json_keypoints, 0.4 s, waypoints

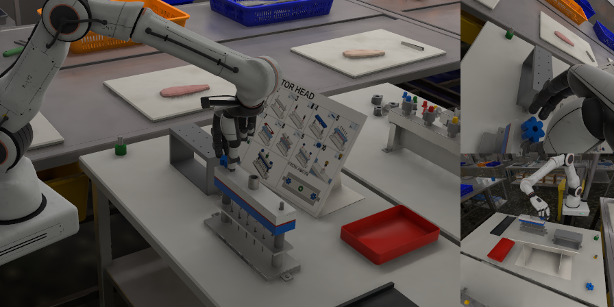R 499 -295 1045, 0 0 -100, 47 89 0, 48, tips 21 32 177, 34 100 178, 9 101 178, -14 57 94, -30 56 85. Base. Camera -518 -1332 1811, 62 63 -46, 72 -69 4
{"arm": {"points": [499.4, -295.1, 1165.4, 483.5, -325.4, 1045.5, 515.1, -265.3, 1045.4], "thumb": [21.3, 31.5, 176.6], "index": [33.7, 100.2, 178.2], "middle": [9.1, 101.3, 177.9], "ring": [-14.0, 56.9, 93.7], "little": [-29.9, 55.7, 85.0]}, "base": [0.0, 0.0, 0.000]}

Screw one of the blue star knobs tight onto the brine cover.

{"arm": {"points": [500.1, -295.8, 1165.1, 487.3, -319.7, 1045.1, 512.4, -271.7, 1045.1], "thumb": [21.4, 37.6, 176.7], "index": [33.7, 90.3, 178.3], "middle": [9.1, 93.1, 177.9], "ring": [-14.0, 56.8, 93.6], "little": [-29.6, 55.7, 85.1]}, "base": [0.1, 0.1, 0.000]}
